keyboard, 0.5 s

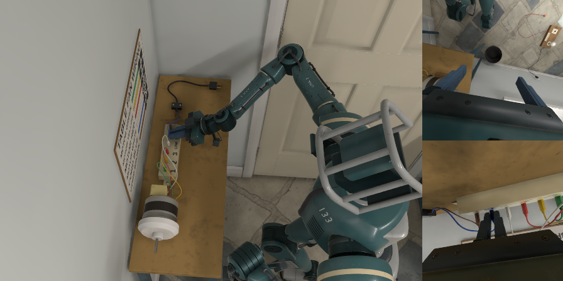R -111 1355 886, -86 50 5, -6 0 -100, 9. L 89 1144 303, 0 100 0, -6 0 -100, 110. Base. Camera 1405, 2 84 54, 100 -2 0

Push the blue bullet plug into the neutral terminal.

R> f2 z15
